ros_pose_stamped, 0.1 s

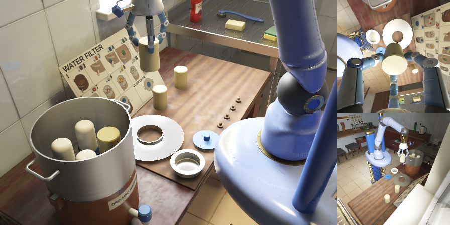R 466 105 395, 0 -1 -100, 81 -59 0, 52, tips 0 -34 146, 30 17 147, -29 17 146. Base. Camera -148 672 805, 54 -57 -62, -73 -68 -1
pose: {position: {x: 0.4664, y: 0.1055, z: 0.3954}, orientation: {x: 0.892, y: 0.452, z: -0.003, w: 0.004}}
gripper: {position: 0.0518}
thumb: {thumb_x: 0.0000, thumb_y: -0.0336, thumb_z: 0.1463}
index: {index_x: 0.0304, index_y: 0.0172, index_z: 0.1466}
middle: {middle_x: -0.0288, middle_y: 0.0167, middle_z: 0.1463}
base: {forward: 0.0000, left: 0.0000, turn_left: 0.000}

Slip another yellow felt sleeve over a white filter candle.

pose: {position: {x: 0.4653, y: 0.1517, z: 0.4043}, orientation: {x: 0.889, y: 0.458, z: -0.004, w: 0.002}}
gripper: {position: 0.0372}
thumb: {thumb_x: 0.0000, thumb_y: -0.0241, thumb_z: 0.1436}
index: {index_x: 0.0191, index_y: 0.0086, index_z: 0.1435}
middle: {middle_x: -0.0188, middle_y: 0.0113, middle_z: 0.1429}
base: {forward: 0.0000, left: 0.0001, turn_left: 0.000}
